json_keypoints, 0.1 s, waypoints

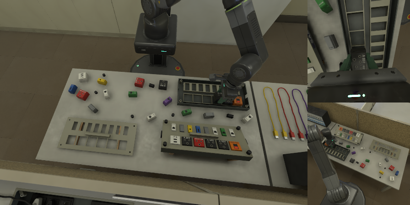R 485 358 778, 0 0 -100, -100 1 0, 44. Base. Camera 843 76 1430, -41 -6 -91, -10 100 -2
{"arm": {"points": [485.3, 358.5, 897.7, 517.3, 357.9, 777.7, 453.6, 358.3, 777.6]}, "base": [0.0, 0.0, 0.000]}

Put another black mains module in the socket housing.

{"arm": {"points": [485.2, 357.3, 897.7, 511.5, 356.7, 777.7, 459.2, 357.0, 777.7]}, "base": [0.3, -0.4, 0.000]}
